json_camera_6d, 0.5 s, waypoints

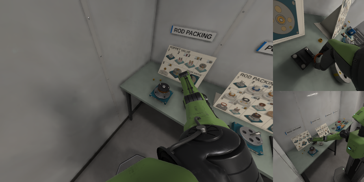R 464 33 818, 0 67 75, 95 23 -21, 14, tips 15 26 124, 15 67 125, 6 44 66, -10 42 57. Base. Head -26 49. Camera 651, 0 -66 -75
{"arm": {"position": [0.464, 0.033, 0.818], "rotation": [0.309, -0.710, 0.633, 0.951, 0.228, -0.209], "gripper": 0.014, "thumb": [0.015, 0.026, 0.124], "index": [0.015, 0.067, 0.125], "middle": [0.006, 0.044, 0.066], "ring": [-0.010, 0.042, 0.057]}, "base": [0.000, 0.000, 0.000], "head": [-0.451, 0.849]}

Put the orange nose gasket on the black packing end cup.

{"arm": {"position": [0.456, 0.048, 0.803], "rotation": [0.530, -0.631, 0.566, 0.848, 0.391, -0.358], "gripper": 0.014, "thumb": [0.015, 0.026, 0.124], "index": [0.015, 0.067, 0.125], "middle": [0.006, 0.044, 0.066], "ring": [-0.010, 0.042, 0.057]}, "base": [0.000, 0.000, 0.000], "head": [-0.451, 0.849]}
